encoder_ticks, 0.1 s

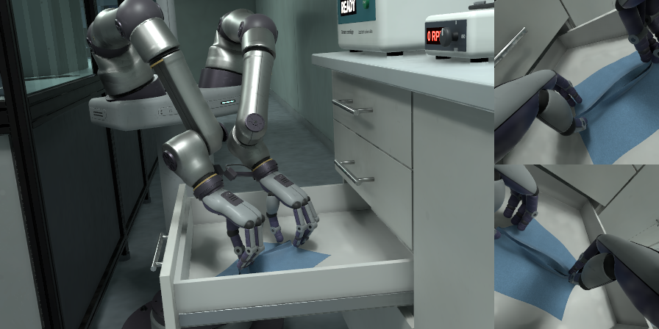R joints 11 76 87 -12 -17 -28, 600 -229 520, 0 0 -100, 92 39 0, 0, tips 17 43 137, 23 56 138, 6 53 137, -12 53 134. L joints -26 96 60 88 -40 -61, 550 -71 505, 0 0 -100, -96 -29 0, 33, tips 17 -26 136, 25 -75 138, 5 -77 138, -14 -77 134. Camera 1449 -838 960, -78 58 -23, 61 79 -7
2176,2914,3037,1914,1853,1727,0,17,43,137,23,56,138,6,53,137,-12,53,134,1756,3145,2729,3046,1592,1357,33,17,-26,136,25,-75,138,5,-77,138,-14,-77,134

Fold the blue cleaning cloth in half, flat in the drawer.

2176,2914,3037,1914,1853,1727,0,21,77,122,21,36,129,5,44,132,-12,53,134,1759,3158,2714,3044,1593,1355,31,17,-29,136,25,-73,138,5,-75,138,-14,-77,134
